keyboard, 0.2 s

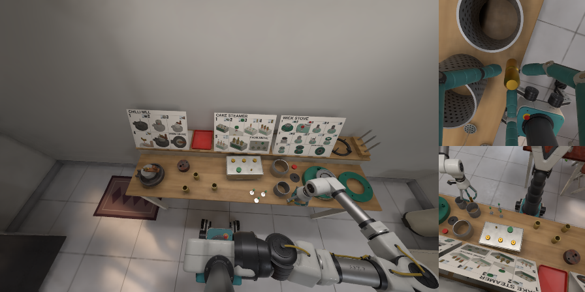R 478 1011 219, 0 100 0, -28 0 -96, 32, tips 0 -22 200, 19 11 199, -19 11 200. Base. Camera 1081, -1 84 54, 100 1 0

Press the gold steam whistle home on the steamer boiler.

> x2 thumb 0 3 0 index -2 -1 0 middle 2 -1 0
